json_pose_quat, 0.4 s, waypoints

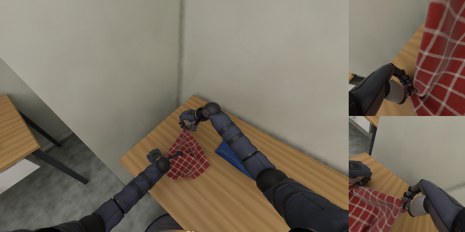R 570 -61 187, 1 0 -100, 64 77 1, 0, tips 16 43 123, 23 55 125, 6 54 124, -10 43 56, -22 42 51. L 458 90 14, 1 0 -100, -88 -48 -1, 5, tips 16 -38 122, 23 -58 124, 6 -58 123, -10 -43 57, -22 -42 52. Base. Head 0 50. Camera 127 0 810, 64 0 -77, 0 -100 0
{"right": {"position": [0.570, -0.061, 0.187], "rotation": [0.002, 0.338, 0.941, 0.003], "gripper": 0.000, "thumb": [0.016, 0.043, 0.123], "index": [0.023, 0.055, 0.125], "middle": [0.006, 0.054, 0.124], "ring": [-0.010, 0.043, 0.056], "little": [-0.022, 0.042, 0.051]}, "left": {"position": [0.458, 0.090, 0.014], "rotation": [0.002, -0.860, 0.510, -0.003], "gripper": 0.005, "thumb": [0.016, -0.038, 0.122], "index": [0.023, -0.058, 0.124], "middle": [0.006, -0.058, 0.123], "ring": [-0.010, -0.043, 0.057], "little": [-0.022, -0.042, 0.052]}, "base": [0.000, 0.000, 0.000], "head": [0.000, 0.872]}

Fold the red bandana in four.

{"right": {"thumb": [0.017, 0.050, 0.120], "index": [0.023, 0.051, 0.123], "middle": [0.006, 0.051, 0.122], "ring": [-0.011, 0.043, 0.056], "little": [-0.021, 0.041, 0.051]}, "left": {"position": [0.457, 0.090, 0.012], "rotation": [0.002, -0.860, 0.510, -0.001], "gripper": 0.000, "thumb": [0.016, -0.043, 0.121], "index": [0.023, -0.054, 0.123], "middle": [0.006, -0.055, 0.122], "ring": [-0.011, -0.043, 0.055], "little": [-0.022, -0.042, 0.051]}, "head": [0.000, 0.875]}
